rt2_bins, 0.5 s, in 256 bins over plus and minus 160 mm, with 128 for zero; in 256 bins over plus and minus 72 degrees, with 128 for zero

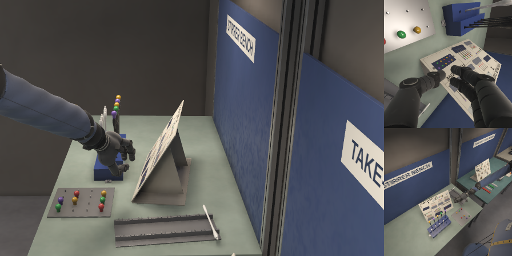R 658 -296 170, 56 53 -64, 38 52 76, 9, tips 0 -16 176, 15 15 178, -15 15 178. Base. Camera 267 -1819 866, 36 87 -34, 93 -37 3

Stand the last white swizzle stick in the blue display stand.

0 182 49 128 78 130 179 240 128 128 128 128 128 128 128 128 128 128 128 128
